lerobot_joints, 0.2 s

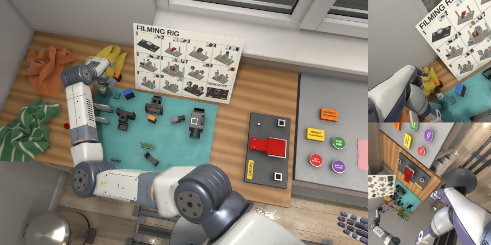R joints 39 65 -60 111 -58 65 -100, 365 -130 278, -47 88 4, 19 15 -97, 96, tips 15 -12 123, 21 106 124, 4 106 125, -13 107 122, -28 104 102. L joints -46 39 71 76 72 -59 -28, 133 790 173, 0 0 -100, -81 -59 0, 71, tips 15 12 123, 16 -105 124, 6 -43 76, -10 -40 68, -21 -39 60. Torso joints 902. Base. Camera 15 219 1139, 21 23 -95, 74 -68 0
{"right_j1.pos": 39.1, "right_j2.pos": 64.5, "right_j3.pos": -59.6, "right_j4.pos": 111.2, "right_j5.pos": -57.9, "right_j6.pos": 64.9, "right_j7.pos": -99.8, "right_grip.pos": 100, "right_thumb_x.pos": 15.0, "right_thumb_y.pos": -12.0, "right_thumb_z.pos": 123.1, "right_index_x.pos": 21.1, "right_index_y.pos": 105.7, "right_index_z.pos": 124.2, "right_middle_x.pos": 4.0, "right_middle_y.pos": 106.2, "right_middle_z.pos": 125.3, "right_ring_x.pos": -12.5, "right_ring_y.pos": 106.7, "right_ring_z.pos": 121.6, "right_little_x.pos": -28.1, "right_little_y.pos": 104.4, "right_little_z.pos": 102.2, "left_j1.pos": -46.0, "left_j2.pos": 39.2, "left_j3.pos": 71.3, "left_j4.pos": 75.9, "left_j5.pos": 71.9, "left_j6.pos": -59.2, "left_j7.pos": -27.9, "left_grip.pos": 74, "left_thumb_x.pos": 15.3, "left_thumb_y.pos": 12.1, "left_thumb_z.pos": 122.9, "left_index_x.pos": 15.8, "left_index_y.pos": -105.2, "left_index_z.pos": 123.9, "left_middle_x.pos": 6.2, "left_middle_y.pos": -43.4, "left_middle_z.pos": 75.8, "left_ring_x.pos": -9.8, "left_ring_y.pos": -40.2, "left_ring_z.pos": 68.1, "left_little_x.pos": -21.2, "left_little_y.pos": -38.9, "left_little_z.pos": 60.3, "t1.pos": 902.0, "forward.pos": 0.0, "left.pos": 0.0, "turn_left.pos": 0.0}

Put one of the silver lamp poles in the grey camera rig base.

{"right_j1.pos": 39.1, "right_j2.pos": 64.5, "right_j3.pos": -59.6, "right_j4.pos": 111.2, "right_j5.pos": -57.9, "right_j6.pos": 64.9, "right_j7.pos": -99.8, "right_grip.pos": 100, "right_thumb_x.pos": 14.9, "right_thumb_y.pos": -11.9, "right_thumb_z.pos": 123.1, "right_index_x.pos": 21.1, "right_index_y.pos": 105.6, "right_index_z.pos": 124.2, "right_middle_x.pos": 3.9, "right_middle_y.pos": 106.2, "right_middle_z.pos": 125.3, "right_ring_x.pos": -12.6, "right_ring_y.pos": 106.7, "right_ring_z.pos": 121.6, "right_little_x.pos": -28.1, "right_little_y.pos": 104.4, "right_little_z.pos": 102.2, "left_j1.pos": -46.0, "left_j2.pos": 39.2, "left_j3.pos": 71.3, "left_j4.pos": 75.9, "left_j5.pos": 71.9, "left_j6.pos": -59.2, "left_j7.pos": -27.9, "left_grip.pos": 74, "left_thumb_x.pos": 15.4, "left_thumb_y.pos": 12.6, "left_thumb_z.pos": 123.6, "left_index_x.pos": 15.7, "left_index_y.pos": -105.4, "left_index_z.pos": 124.0, "left_middle_x.pos": 5.8, "left_middle_y.pos": -43.2, "left_middle_z.pos": 74.1, "left_ring_x.pos": -9.8, "left_ring_y.pos": -40.2, "left_ring_z.pos": 66.1, "left_little_x.pos": -21.3, "left_little_y.pos": -39.3, "left_little_z.pos": 60.0, "t1.pos": 902.0, "forward.pos": 0.0, "left.pos": -0.1, "turn_left.pos": 0.0}
